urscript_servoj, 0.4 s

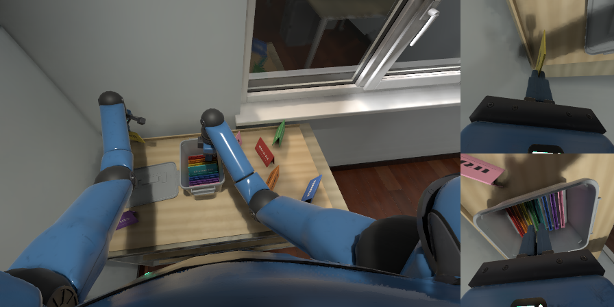R joints -24 27 85 8 -108 -58, 539 28 163, 0 15 -99, -100 8 1, 9. L joints 12 44 56 -11 -83 55, 717 391 176, 23 24 -94, -90 41 -12, 1. Torso joints 742. Base. Camera 99 -8 855, 54 -7 -84, -13 -99 0
servoj([-0.4273, 0.4660, 1.4890, 0.1457, -1.8883, -1.0120]) # right
rq_move(231) # right
servoj([0.2052, 0.7683, 0.9691, -0.1872, -1.4556, 0.9552]) # left
rq_move(251) # left
set_torso([0.742])
set_base([0.000, 0.000, 0.0000])

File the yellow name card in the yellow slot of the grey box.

servoj([-0.2468, 0.4414, 1.5445, 0.1059, -1.9645, -0.7859]) # right
rq_move(164) # right
servoj([0.1786, 0.7615, 1.2302, -0.1335, -1.7300, 0.6726]) # left
rq_move(254) # left
